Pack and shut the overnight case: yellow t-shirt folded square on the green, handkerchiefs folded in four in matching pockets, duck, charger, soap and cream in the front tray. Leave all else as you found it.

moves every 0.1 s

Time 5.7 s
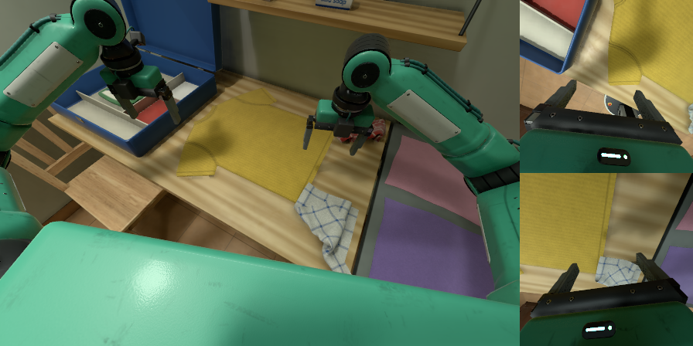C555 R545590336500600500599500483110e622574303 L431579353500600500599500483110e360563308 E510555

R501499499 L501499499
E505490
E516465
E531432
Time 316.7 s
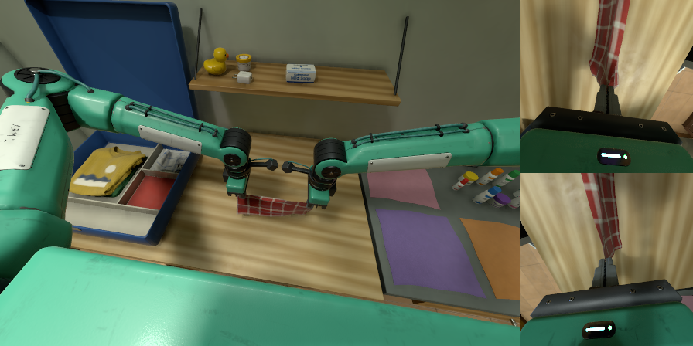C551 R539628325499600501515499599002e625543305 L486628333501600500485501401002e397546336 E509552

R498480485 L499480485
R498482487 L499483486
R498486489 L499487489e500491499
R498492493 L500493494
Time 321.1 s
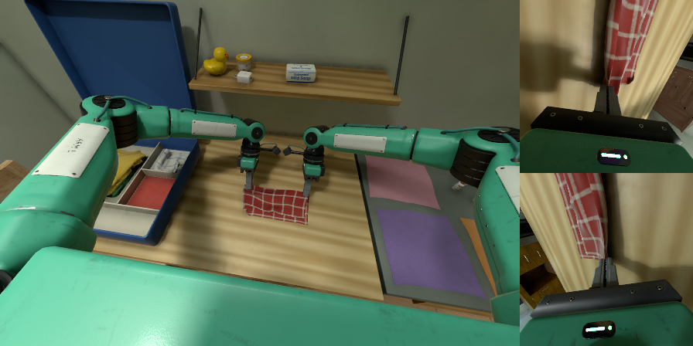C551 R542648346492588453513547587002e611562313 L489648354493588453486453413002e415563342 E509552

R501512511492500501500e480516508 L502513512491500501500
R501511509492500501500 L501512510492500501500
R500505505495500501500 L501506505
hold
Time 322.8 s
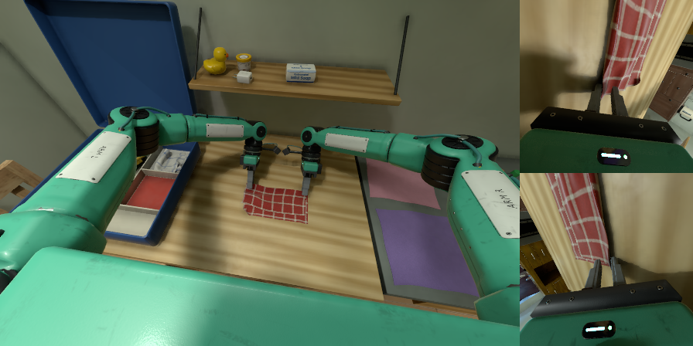C551 R543653350491581442512559580018e602569317 L490652358492581442488441420018e424570342 E509552

R499497495500500500506 L499497495500500500506
R500496496 L500496496
R500494497 L500495497
R500492500 L500492501
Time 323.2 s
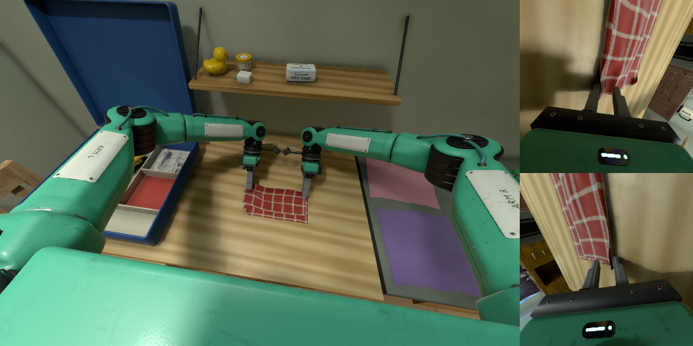C551 R542652349491581442512559580024e603569316 L490651357492581442488441420024e422569342 E509552

R501488505500500500505 L500488506500500500506
R502483510 L501483510
R503479512501500500500 L501479512501500500500
R503478507504500500500e502485501 L501480508504500500500e501486503
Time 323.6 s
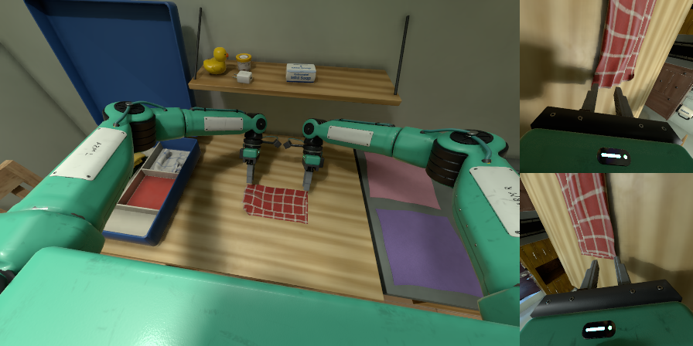C551 R543645353491581442512558580029e603566317 L490645361492581442488442420030e423566343 E509552

R503480501508500499500 L500485501507500499500e494485501
R505482495511500498500 L498488496509500498500e486486499
R508483492512500498500 L497490493511500498500
R511484490512500498500 L498492492512500498500
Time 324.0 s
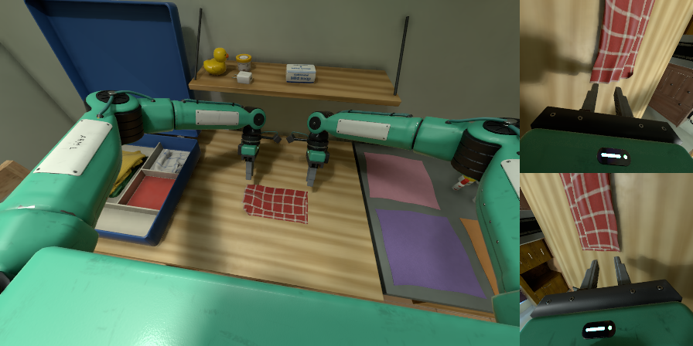C551 R546637352493589455513546588029e611557314 L490640361493588453487453413030e417559343 E509552

R513484489512500498500 L499492492512500498500
R514485489512500498500 L498493492511500498500
R513486489513500498500 L498494492511500498500
R510488490513500498500 L498495492511500499500
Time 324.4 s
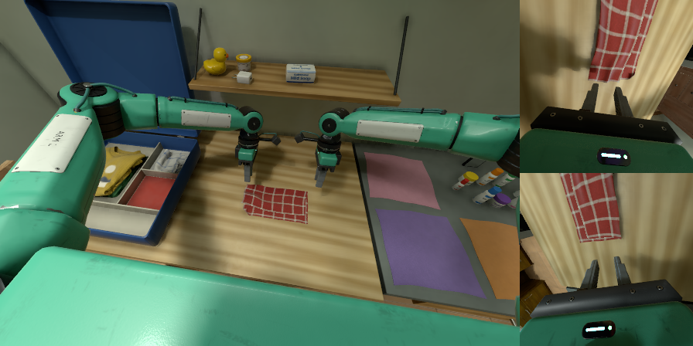C551 R551631348496596473515528595029e622549307 L489637358496595470485469406030e409555341 E509552

R508490492511500499500 L498495494511500499500
R505494496506500499500 L499497496507500499500
hold
R499500499500500500500
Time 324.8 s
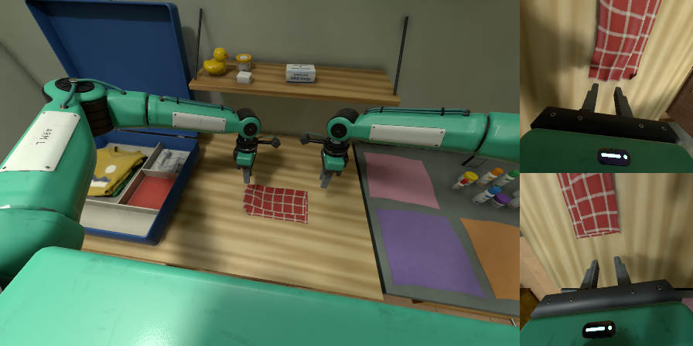C551 R554629347497599483515517597029e627546303 L489636356497598480485480403030e406552340 E509552

hold
R501499498501501500500 L500499499500499500500
R505496496502502499500e505495496 L503499497501493501500e503497502
R509494493504504499500e507493493 L507499495503487501506
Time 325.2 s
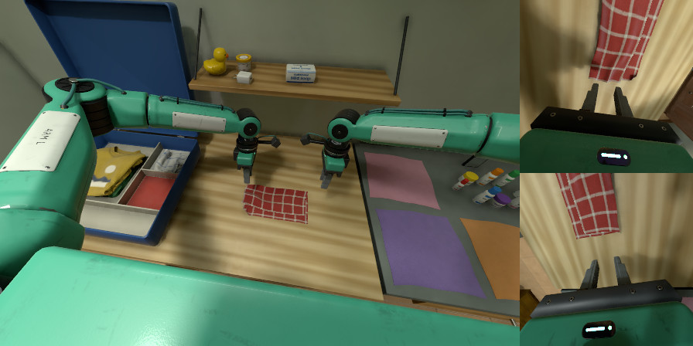C551 R554629346497599484516516597029e628545302 L489636356498598480487480403030e406552340 E509552

R512493491504504499500 L510499494504485502500
R513493490504504499500 L511500493503485502500
R514492489505505499500 L512501494503484502500
R514492489505505499500 L511501494504484502505
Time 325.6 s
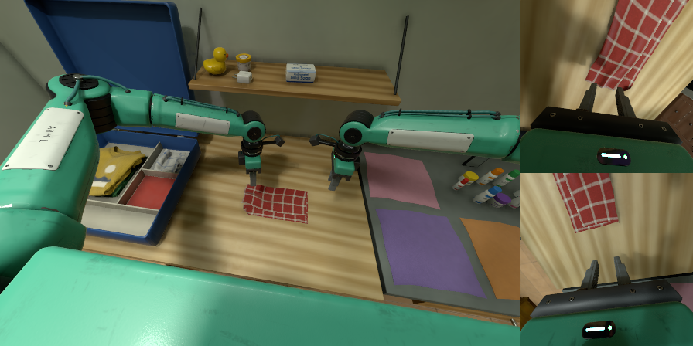C551 R559626342498600490522510597029e634542296 L493636354499599484510484402036e409551341 E509552

R513492489504505499500 L510500493504484502500e510498503
R513492489504504499500 L510500493503484501500e511497503
R512492490504504499500 L511500494503484501500
R511492491504505499500 L511500494503484502506
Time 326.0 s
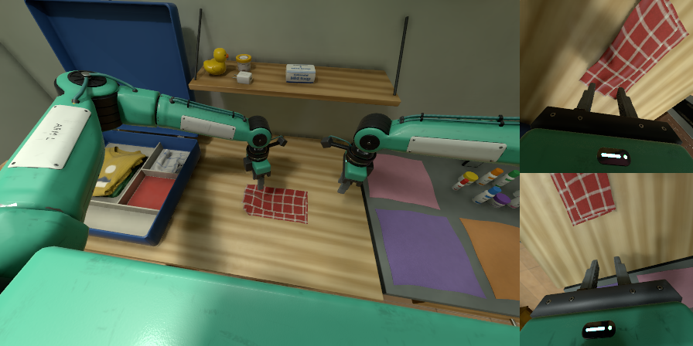C551 R566623338499600498530502595029e640541289 L499637351499599490537490407041e413550342 E509552

R510493491504505499500 L510501495503484501500
R510493489503504499500 L510502494503484500500
R510493488503504499500 L510502493502484500500
R510493489503504499500 L510502493502484500505
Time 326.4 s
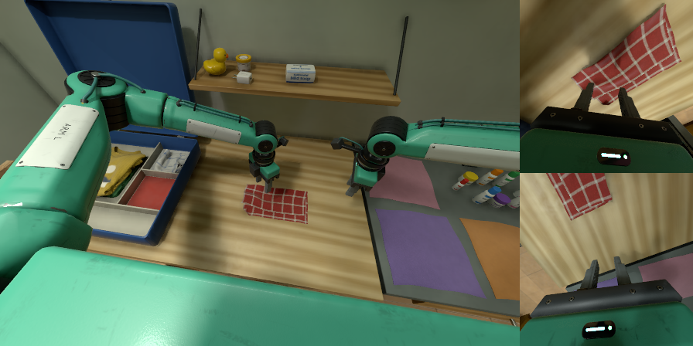C551 R570620334500600503536497593029e645540282 L503638349500600493555494417047e416550343 E509552

R510493489503504500500 L510503493502484500500e511501503
R509493488503503500500 L510504493502484501500e512499503
R508493489503504500500 L510504493502484501500
R508493489503504499500 L509505493502484500507
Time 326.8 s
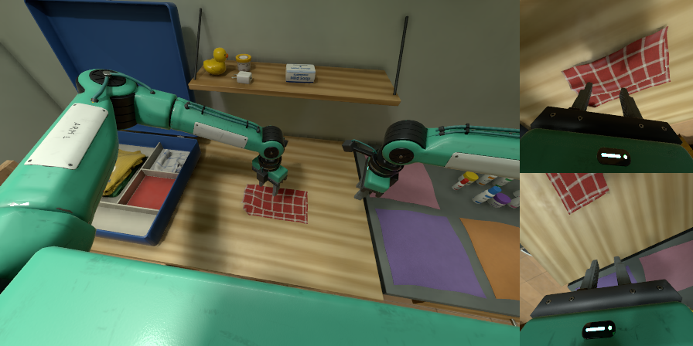C551 R574617329500600508542492591029e649539275 L508640347500600496576498435052e421550344 E509552

R507493490503504499500 L508506493502484500500
R505493491503504500500e507497487 L507506494502484500500
R505493491503504500500e504497489 L507506495502484500500
R504494492503503500500 L506506496502486500500
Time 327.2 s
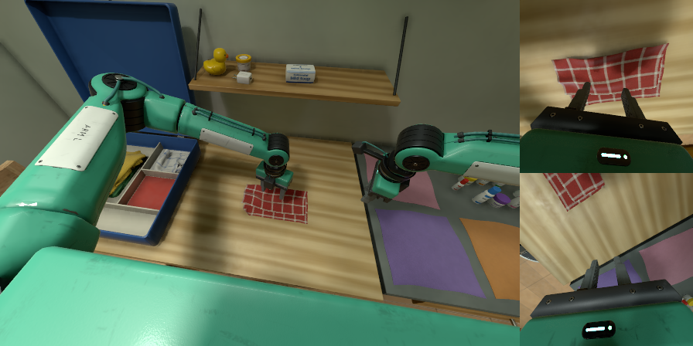C551 R578614325501599513547488587029e652538268 L512643344500600499590499456059e425552345 E509552

R504495493502502500500 L505508496501489500500
R503495494502502500500 L504510497500491500500
R502495495 L504512497500492500500
R501495496501502499500 L503512497500493500500
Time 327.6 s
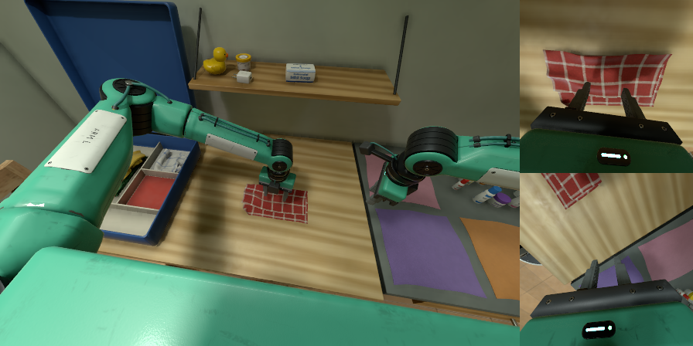C551 R579612323501599516550486586029e654538264 L514647343500600500595500469059e428556345 E509552

R501495496502502499500 L503511498500493499500e506506500
R501496496 L502509498500493499500
L501505498
hold
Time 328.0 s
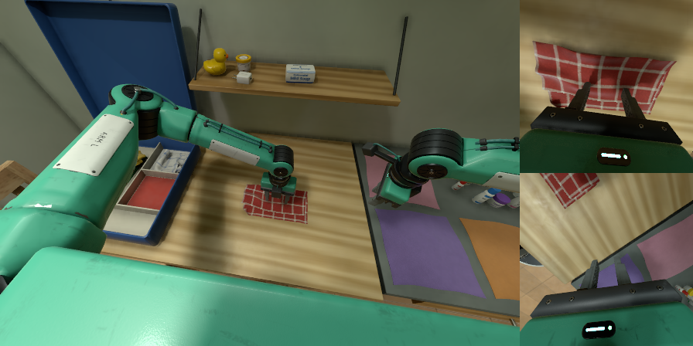C551 R580612322502598518551484584029e655538263 L515652343501600500598499478059e430558345 E509552

hold
hold
R499498499
hold
L498501499
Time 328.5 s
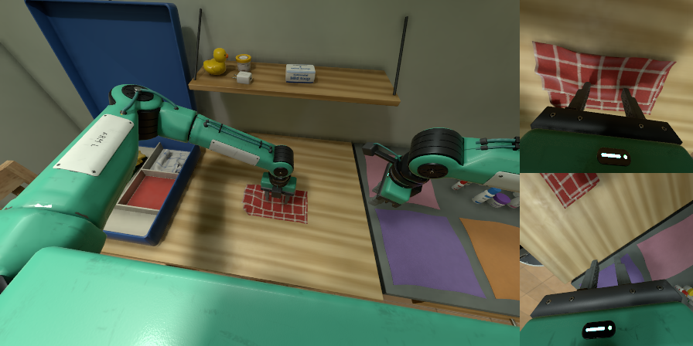C551 R580611322503598517551484584029e655538262 L515652343501600500597499478059e430558345 E509552

L497504499
L497506499
L497506500
L497506500
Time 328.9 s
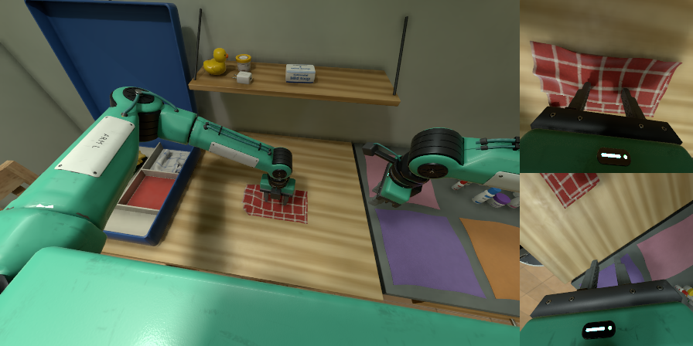C551 R580611322503598517551484584029e655538262 L514654343501600500597499478059e429560345 E509552

L498505500
L499504499
L499503499
L499502499
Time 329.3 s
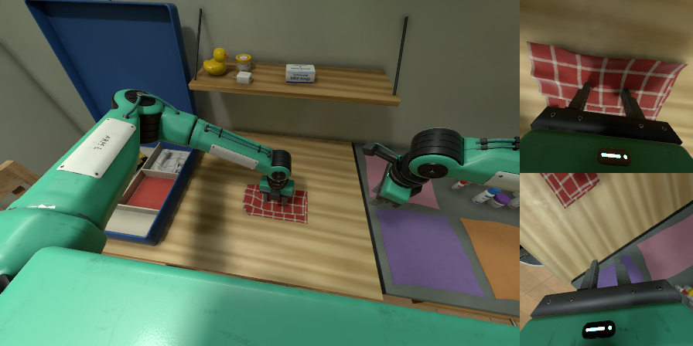C551 R580611322503598517551484584029e655538262 L514656343501600500597500478060e429561345 E509552

L499502499
L499502499500500500495
hold
hold
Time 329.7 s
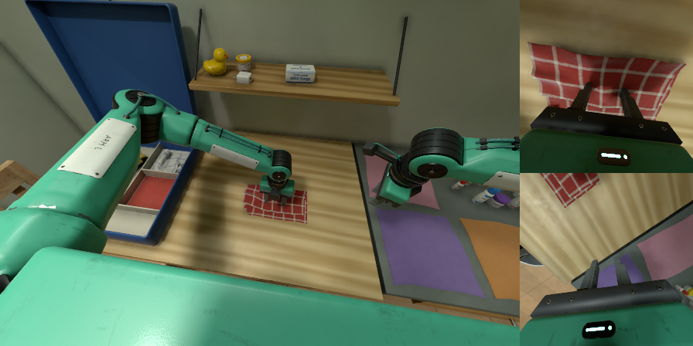C551 R580612322503598517551484584029e655538263 L514656343500600500597500478055e430561345 E509552

hold
L499502499500500500495
hold
hold
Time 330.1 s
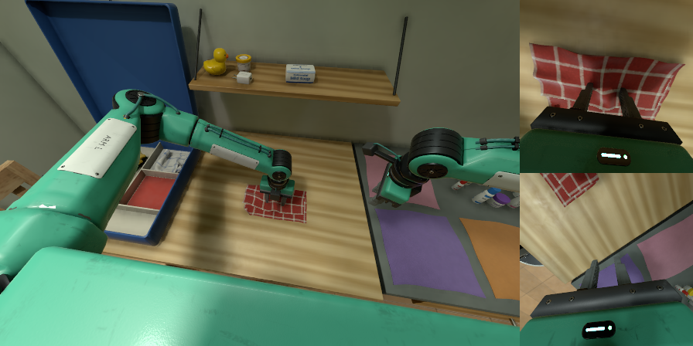C551 R580612322503598517551484584029e655538263 L514656343500600500597500478050e430561345 E509552

hold
L499502499500500500496
hold
hold
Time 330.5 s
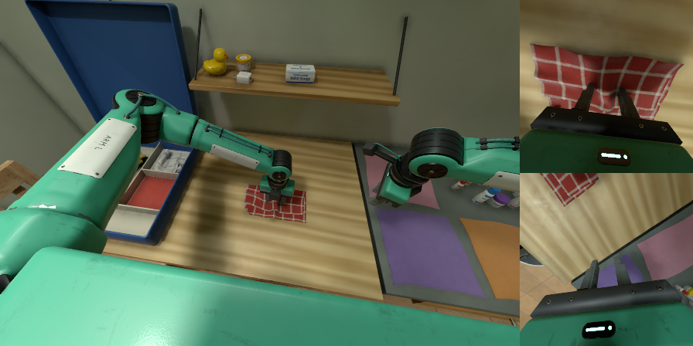C551 R580612322503598517551484584029e655538263 L514656343500600500597500478046e430561345 E509552

hold
L498502499500499499495
hold
L499502499500500500500
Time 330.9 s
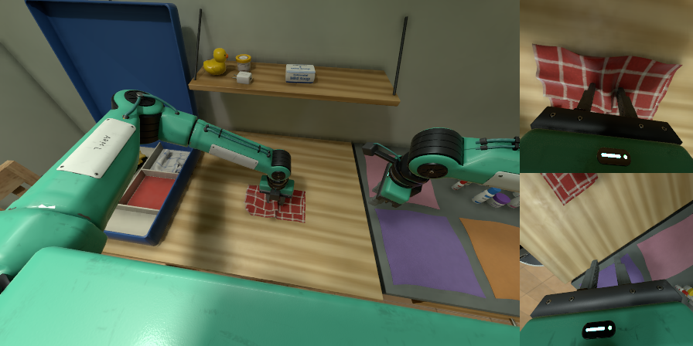C551 R580612322503598517551484584029e655538263 L514656343501600500598499478041e429561345 E509552

hold
L499502499500500500495
hold
hold
hold
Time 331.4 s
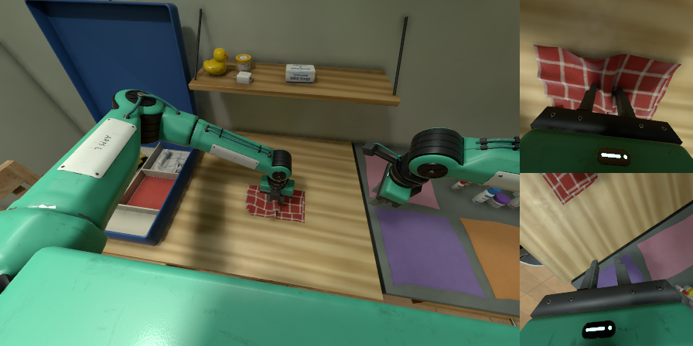C551 R580611322503598517551484584029e655538263 L514656343500600500598500478036e430561345 E509552

L498502499500500500495
hold
hold
hold
L499502499500500500496
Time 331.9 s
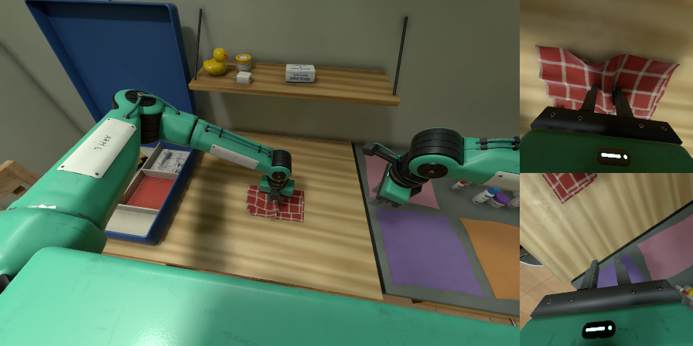C551 R580611322503598517551484584029e655538263 L514656343500600500598500478031e430561345 E509552

hold
hold
hold
L499502498500500500495
hold
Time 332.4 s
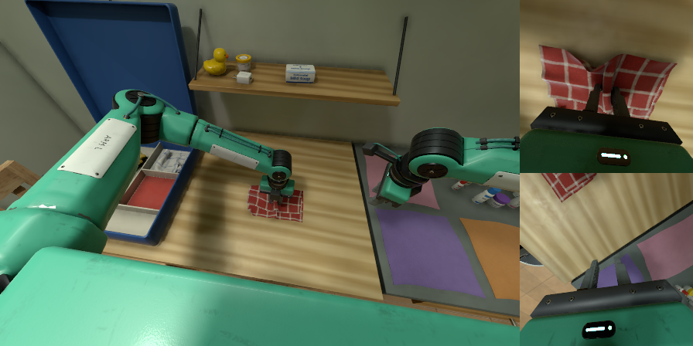C551 R580611322503598517551484584029e655538263 L514656343500600500598500478023e430561345 E509552

hold
L498502499
L498502499500500500495
hold
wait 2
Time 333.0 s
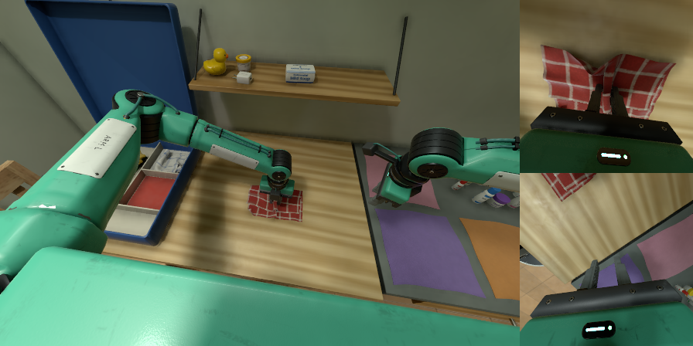C551 R580611322503598517551484584029e655538263 L514656343500600501598500478018e430561345 E509552

L499502498500500500495
hold
hold
hold
L498502499499500500496
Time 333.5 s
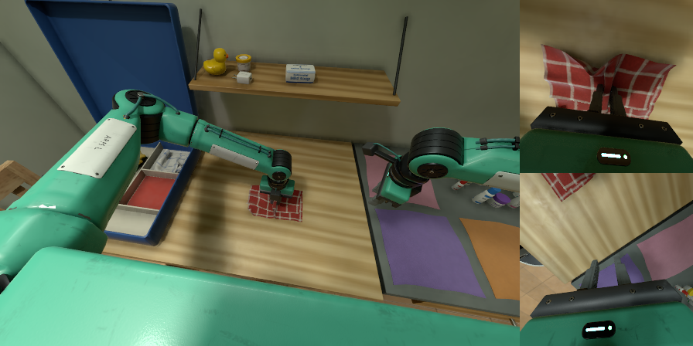C551 R580611322503598517551484584029e655538263 L514656343500600501598500478012e430561345 E509552

hold
hold
hold
L498502499500500500495
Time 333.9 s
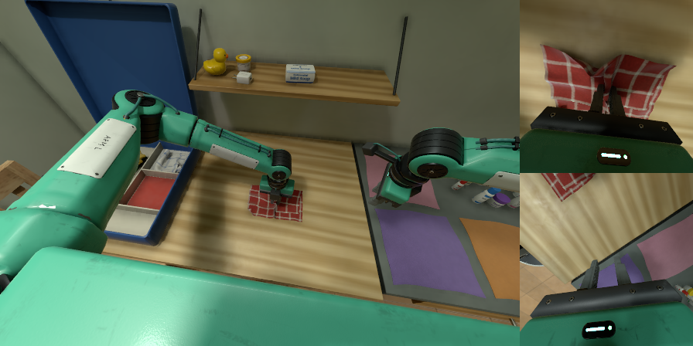C551 R580611322503598517551484584029e655538263 L514656343500600500598500478004e429561345 E509552

hold
hold
hold
L498502499500500500495
hold
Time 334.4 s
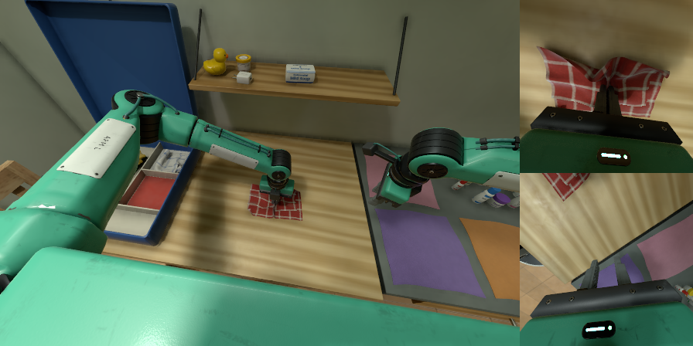C551 R580611322503598517551484584029e655538263 L514656343500600500598500478002e429561345 E509552

hold
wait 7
L499492499
L499481499
L499474499500501500500e496484501
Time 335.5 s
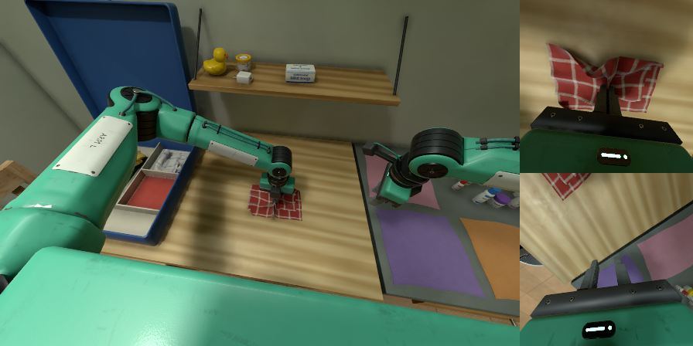C551 R580612322503598517551484584029e655538262 L514651343500600500598500478002e429559345 E509552

L499472499e497482501
L498472499500502500500e497482501
Re500501501 L497473499500504500500
L495473500500505500500e492487499
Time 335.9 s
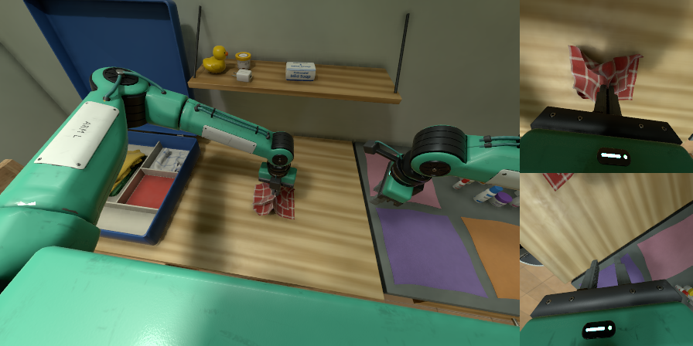C551 R580611322502598517551484584029e655539262 L513638343500600500596500474002e427551345 E509552

L494472502500505500500e492487499
Re499501502 L491476500500505500500
L491474500500506500500
L489476499500507500500e488486497
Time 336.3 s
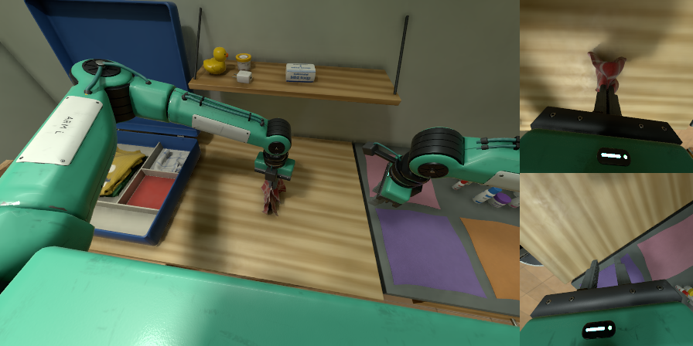C551 R580611322503598517551484585029e655538262 L511629343500600500594500467002e422545344 E509552

L488474501500508500500
L485477500500509500500
L482477500500511500500
L480478502500512500500
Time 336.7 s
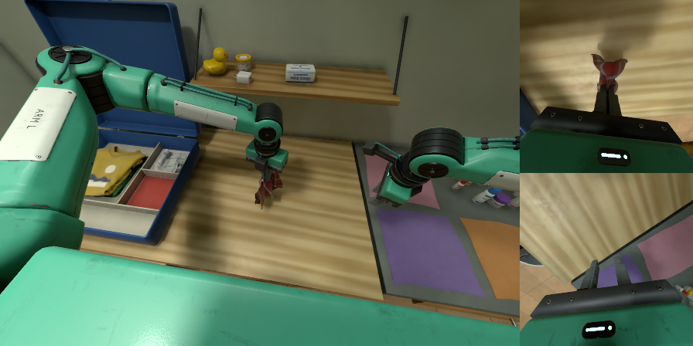C551 R580611322502598517551484584029e655538262 L504618344501600500588500452002e415539342 E509552

L479479501500512500500
L482481501500512500500
L486485501500511501500
L492491500500507501500
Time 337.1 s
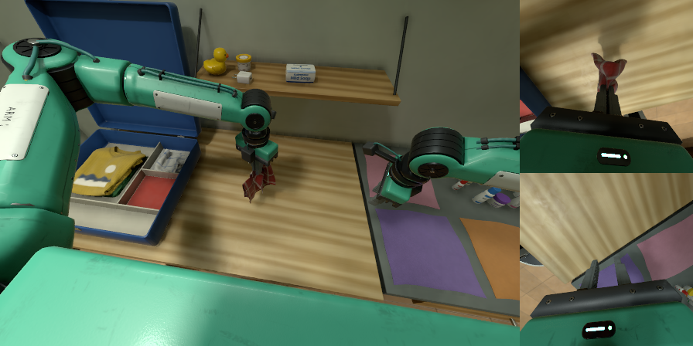C551 R580611322503598517551484584029e655538262 L497611345500600500579500438002e407535340 E509552

hold
hold
hold
hold
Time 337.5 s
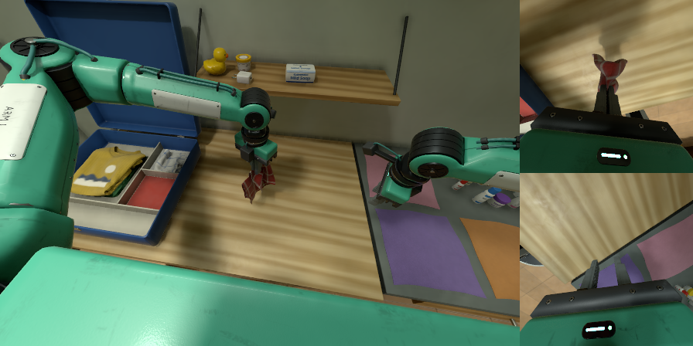C551 R580611322503598517551484584029e655538262 L497611345500600500578500438002e406535339 E509552

hold
hold
hold
hold
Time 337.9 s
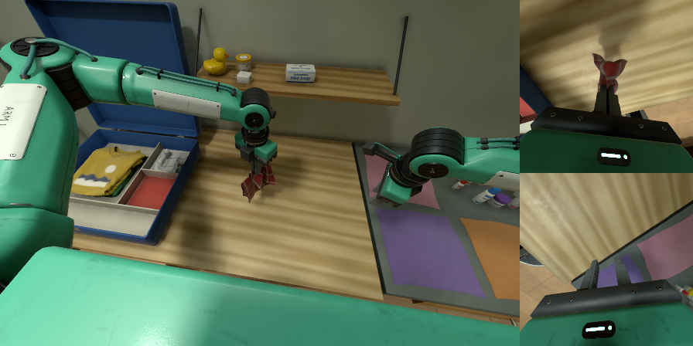C551 R580611322503598517551484584029e655538262 L497611345500600500578500438002e406535339 E509552

hold
hold
hold
hold
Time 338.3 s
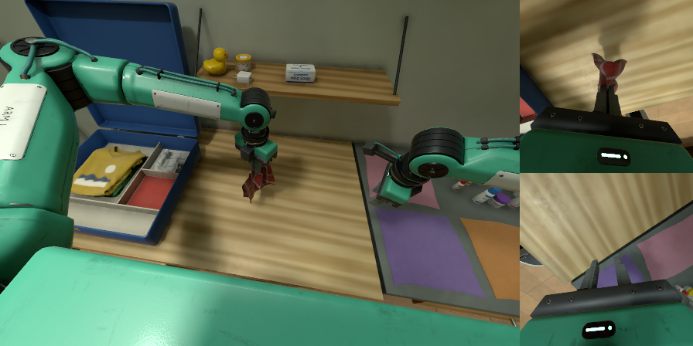C551 R580611322503598517551484584029e655538262 L497611345500600500578500438002e406535339 E509552

hold
hold
hold
hold
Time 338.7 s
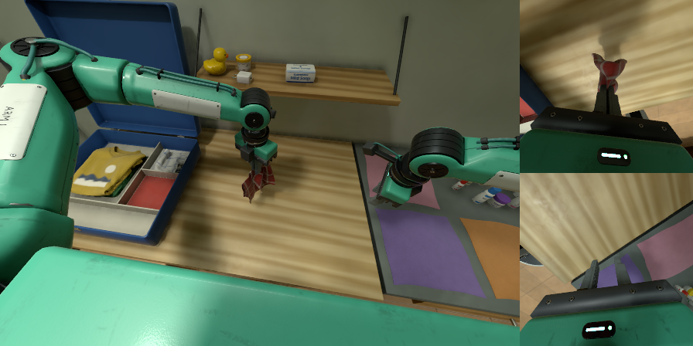C551 R580611322503598517551484584029e655538262 L497611345500600500578500438002e406535339 E509552

hold
hold
L488496501501507500500e490496496
L477492503503513500500e478494491
L471489503503514500500e472495488
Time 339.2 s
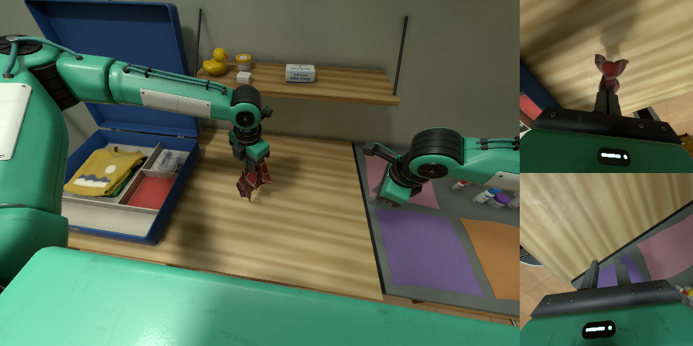C551 R580611322502598517551484584029e655538262 L491609346500600503570502429002e401534337 E509552

L469488503503514500500e471496486
L469488504503514500500e469495484
L469489504503514501500
L467489504503514501500
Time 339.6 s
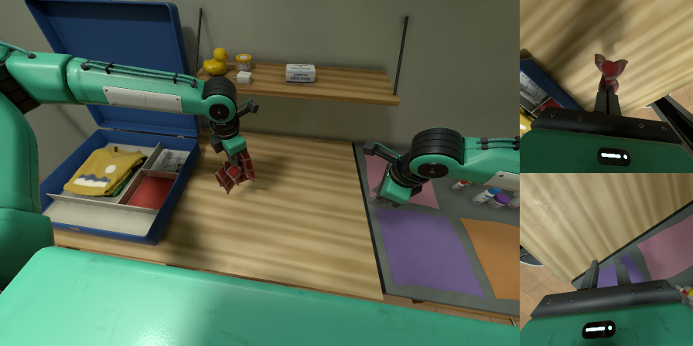C551 R580611322503598517551484584029e655538262 L479604348501600507556505417002e389532331 E509552

L466491504503514501500
L464495504504514501500
L464498505505514501500
L463500506506513501500
